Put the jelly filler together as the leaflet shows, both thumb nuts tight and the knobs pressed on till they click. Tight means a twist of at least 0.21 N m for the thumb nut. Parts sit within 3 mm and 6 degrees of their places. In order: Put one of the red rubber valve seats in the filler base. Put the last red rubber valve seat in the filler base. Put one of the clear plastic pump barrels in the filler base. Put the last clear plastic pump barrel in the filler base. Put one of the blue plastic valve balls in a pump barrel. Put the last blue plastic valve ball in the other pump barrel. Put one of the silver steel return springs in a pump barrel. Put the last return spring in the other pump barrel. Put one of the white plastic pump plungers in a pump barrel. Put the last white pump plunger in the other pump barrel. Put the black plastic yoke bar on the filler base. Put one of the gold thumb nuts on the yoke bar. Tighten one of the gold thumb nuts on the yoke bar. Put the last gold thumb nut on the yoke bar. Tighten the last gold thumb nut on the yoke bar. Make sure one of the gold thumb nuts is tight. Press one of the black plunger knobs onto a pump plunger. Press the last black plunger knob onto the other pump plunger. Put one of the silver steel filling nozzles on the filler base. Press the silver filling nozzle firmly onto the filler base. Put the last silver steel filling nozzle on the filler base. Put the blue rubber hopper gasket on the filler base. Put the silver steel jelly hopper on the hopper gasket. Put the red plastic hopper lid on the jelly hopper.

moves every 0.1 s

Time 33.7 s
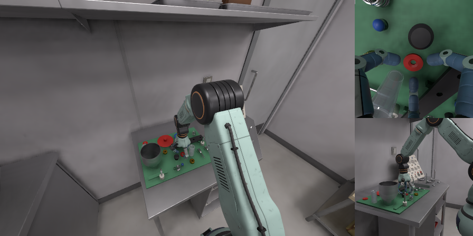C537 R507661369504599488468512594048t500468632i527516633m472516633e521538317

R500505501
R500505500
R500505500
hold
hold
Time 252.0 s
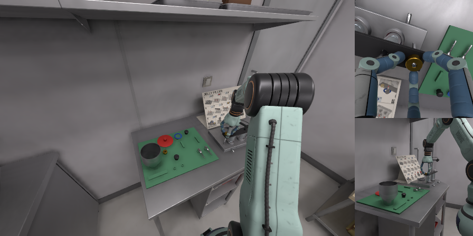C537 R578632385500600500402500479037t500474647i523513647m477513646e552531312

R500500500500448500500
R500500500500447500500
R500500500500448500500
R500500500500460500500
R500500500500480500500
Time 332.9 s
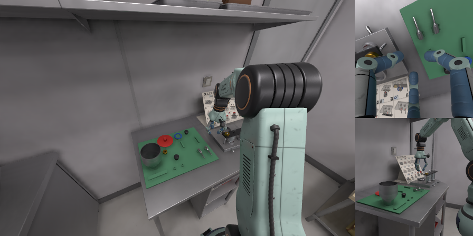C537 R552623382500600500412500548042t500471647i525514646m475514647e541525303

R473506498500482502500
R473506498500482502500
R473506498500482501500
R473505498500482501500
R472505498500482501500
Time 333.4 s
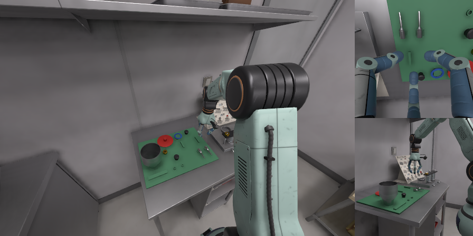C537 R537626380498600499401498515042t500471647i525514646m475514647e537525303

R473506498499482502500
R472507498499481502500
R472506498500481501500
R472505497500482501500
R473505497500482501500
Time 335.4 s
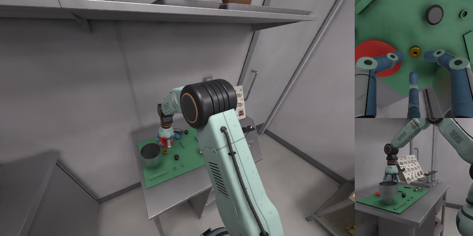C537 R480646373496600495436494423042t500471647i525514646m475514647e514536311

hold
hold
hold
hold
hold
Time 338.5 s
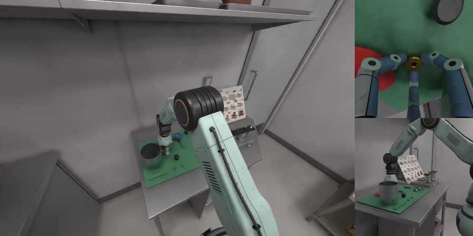C537 R478660372496600495437494423027t500478646i519510647m481511647e511542316

Rt500504498i493496497m507496496
Rt500509496i487493493m514492493
Rt500513494i482490490m519490490
Rt500514493i480489488m520489489
Rt500515493i479489488m520490489
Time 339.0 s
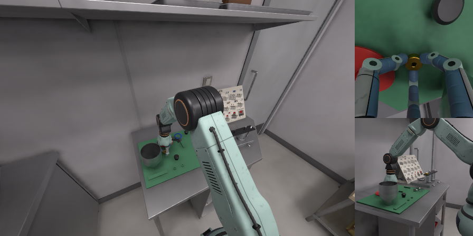C537 R478660372496600495437494423023t500480645i517509646m483509645e511542316

Rt500509496i485493492m513493493
Rm514493493
hold
Ri485492492
R500499500
R500497500
R500495500
R500495500
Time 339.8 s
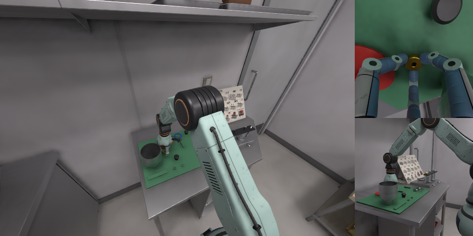C537 R478659372496600495437494423023t500480645i517509646m483509646e511541316

R500495500
R500495501
R502492501t500512494i482491490m517492491
R504487502t500514494i480490489m519491490
R506483503t500515493i478488487m521490488
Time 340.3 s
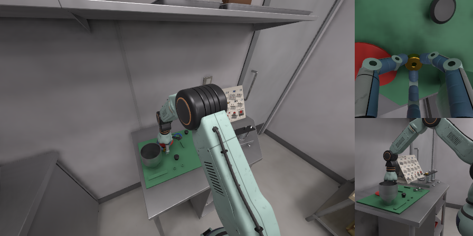C537 R479655373496600495437494423023t500480645i517509646m483509645e512539314

R506482503
R507482502
R507481503
R505485502
R502493501
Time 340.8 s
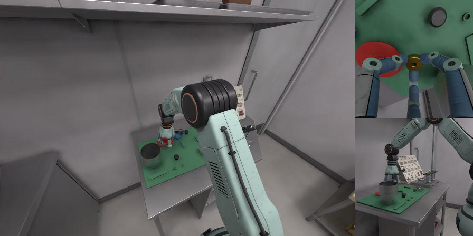C537 R482645374496600495437494423022t500480645i517509646m484509645e515535311

hold
hold
R516491502
R533482504500501500500
R541479505
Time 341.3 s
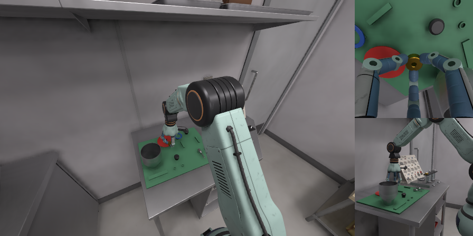C537 R489641375496600495436494423022t500480645i517509646m484509645e519533310

R540481504499501500500i479489488
R538480505
R539480505500502500500
R540481505
R540483504500501499500
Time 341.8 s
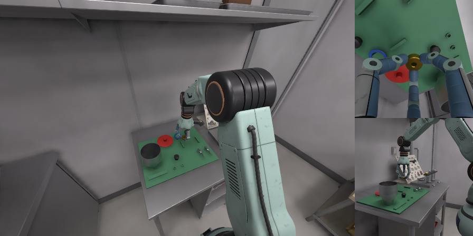C537 R511631378495600495435493425022t500480645i517509646m484509645e529527305

R538487504
R537492504
R538494504
R539495504
R539495503
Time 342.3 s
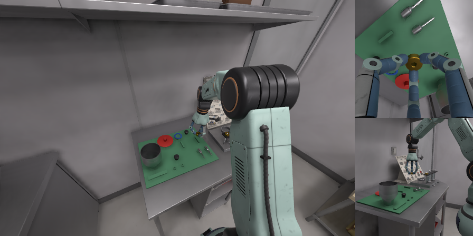C537 R532626380495600495434493425022t500480645i517509646m484509645e536526304

R538496504
R539496504t500514494m520491489
R540496505
R538496504
R538496504
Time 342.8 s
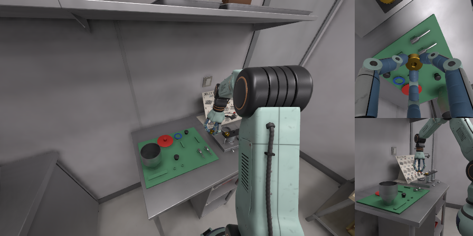C537 R553624382495600495434493425022t500481645i517509646m484509645e543526306

R538496505t500513494i480490489m519491490
R538496505
R539496505
R538496506t501512494i481490489m518492490
R538498508
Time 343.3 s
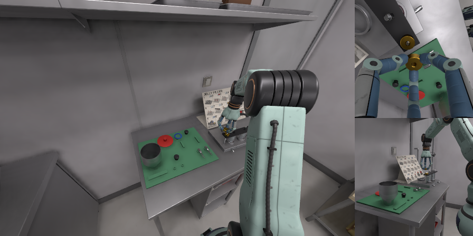C537 R574621384495600495434493425022t500481645i517509646m484509645e551530310

R538500510
R539500512
R539500512
R539501512
R538501512
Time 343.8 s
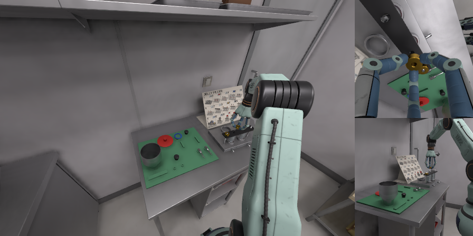C537 R595621390495600495434493425022t500481645i517509646m484509645e562538317

R538501513
R539502514
R538503514
R536504514
R528506512
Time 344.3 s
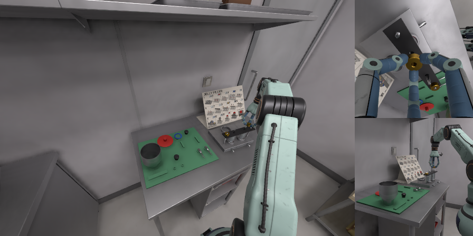C537 R616622397495600495434493425022t500481645i517509646m484509645e576553325

R520508510t501512494i480490489m519492490
R516509510
R514510510
R508507507
hold
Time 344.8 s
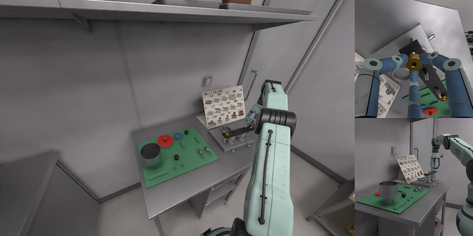C537 R625627402496600495434493425022t500481645i517509646m484509645e583568330

hold
hold
R501501500
R501502499
R501502499
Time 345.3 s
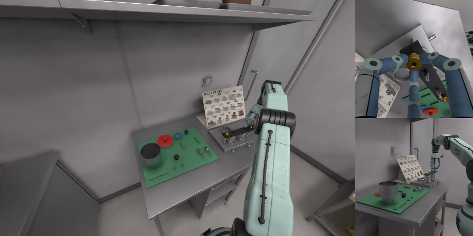C537 R625628402496600495434493425022t500481645i517509646m484509645e583568330

R501501499
hold
R500501500
hold
Rt501512494i479490488
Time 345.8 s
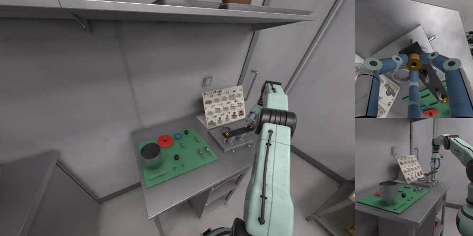C537 R625628402496600495434493425022t500481645i517509646m484509645e583568330

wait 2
R500501500
hold
R500501500
R500502500
hold
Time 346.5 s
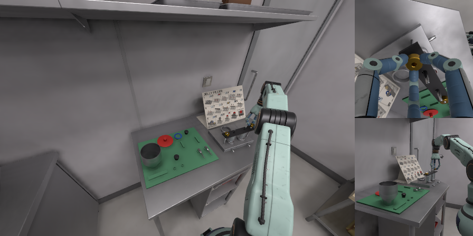C537 R625629402496600495434493425022t500481645i517509646m484509645e583568330

R500501500
R501502500
Rt501512494i478489487m520491489
R500501500
R500501500
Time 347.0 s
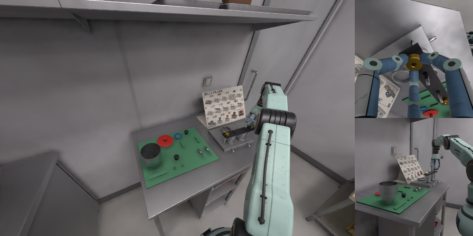C537 R625630402496600495434493425022t500481645i517509646m484509645e583568331

hold
R500501500
hold
hold
hold
R500500499
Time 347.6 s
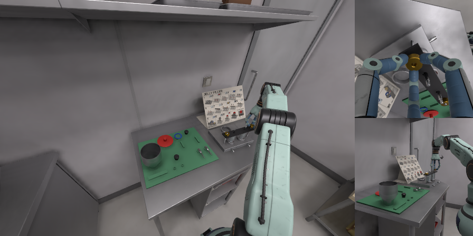C537 R625630402496600495434493425022t500481645i517509646m484509645e583568331

R500501499501500499500
R500501500502500498500
R500501500502500498500t501512494
R500501500502500498500t501512494i478488486
R500501499502500499500t501512494
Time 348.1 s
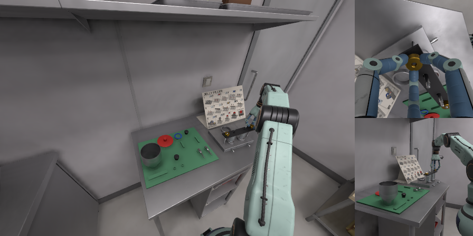C537 R625631402498600498434497425022t500481645i517509646m484509645e581563329

R500500499502500499500t501512494
R500501500502500498500
Rt501513494i477488486
Rt501514493m521491488
hold
Rt501514493
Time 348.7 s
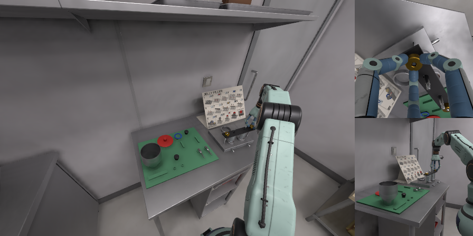C537 R625631402500600500434500425022t500480645i517509645m484509645e580560328

R501499500500504500500
R501499500500522500500
R501500500500541500500
R500500499500550500500t501514494
R500500499500553500500t501514494i478488487
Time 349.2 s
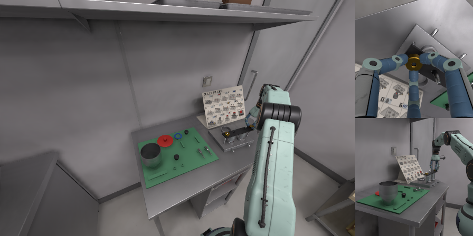C537 R625631402500600500406500467022t500480645i517509645m484509645e580560328

R500500499500553500500t501514494i477488486
R500500499500553500500t501514493i478489487m520492489
R499500499500552500500t501513493i479490488
R499500499500552500500t501513494i480490489m519492490
R499500499500552500500t501512494i479490488
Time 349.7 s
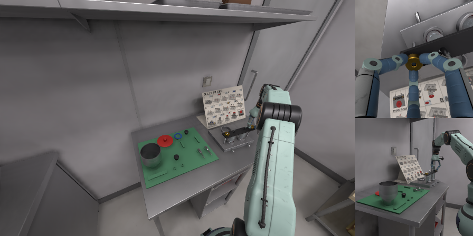C537 R625631402500600500420500560022t500480645i517509645m484509645e580560328

R499500499500552500500t501513494i478489487
R499500499499552500500t501513494
R499500499499552500500t501513494i479489488
R498500499500552500500t501512494i480489488
R498500499500552500500
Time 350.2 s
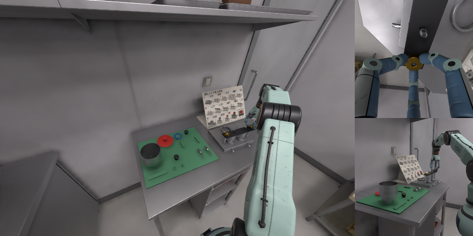C537 R625632402501600500507500600022t500480645i517509645m483509646e580560328

R498500500500551501500
R498501500500552501500
R498500500500552500500t501512494i478489487
R498500500500552500500t501513494i479489488
R498500500500552500500t501512494
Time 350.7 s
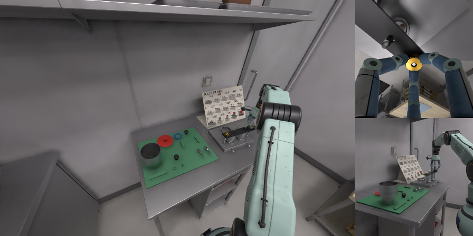C537 R625632402500600500586500550022t500480645i517509645m484509646e580560328

R498500500500552500500t501512494i480489488
R499501501500552501500t501512494i480490489
R499500501500552501500t501512494
R499500501500552500500t501513494i479489488
R499501501500552500500t501513494
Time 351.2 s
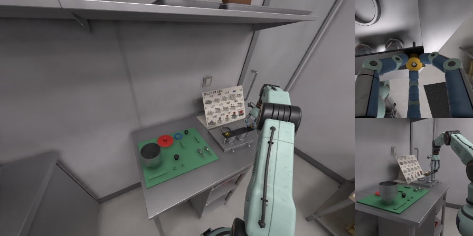C537 R625632402500600500590500456022t500480645i517509645m484509646e580560328

R499500501500553500500t501512494
R500500501500553500500t501512494i480490489
R500500501500552500500t501512494
R500500500501551500500t501512494i479489488
R500501500501552500500t501512494
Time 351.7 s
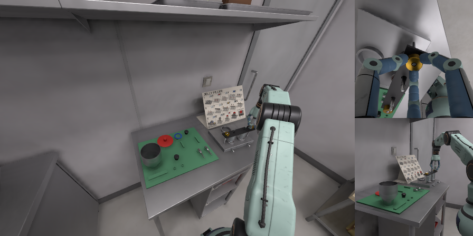C537 R625632402500600500513500401022t500480645i517509646m484509646e580560328

R500501500500548500500t501512494
R500500500500530500500t501513494i479490488
R500500500500511500500t501513494i478489488
Rt501513494
R500501500500500500500t501513494
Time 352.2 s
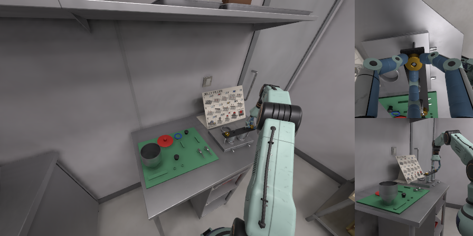C537 R625632402500600500467500406023t500480645i517509646m484509645e580560328

Rt501510496i484492492m515494493
Rt500503499i494497498m505498498
Rt500499500i501500500m499501500
Rt500497500i502502500m497502500
Rt500497500i503502500m497502500
hold
Ri502501500m498501500
Rt500499500i502501500m498502500
